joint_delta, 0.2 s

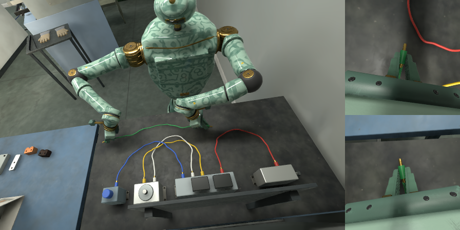R joints 94 79 -104 121 88 -110 -19, 411 -471 47, 13 -49 -86, -98 -22 -3, 13. L joints 102 6 -111 103 130 -126 39, 408 83 49, 10 52 -85, 98 -22 -2, 13. Torso joints 295. Base. Camera 825 -44 809, -56 -5 -83, 9 99 -12

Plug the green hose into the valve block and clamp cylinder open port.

R545434484448501541432487 L484532538455449466384487 B500500500
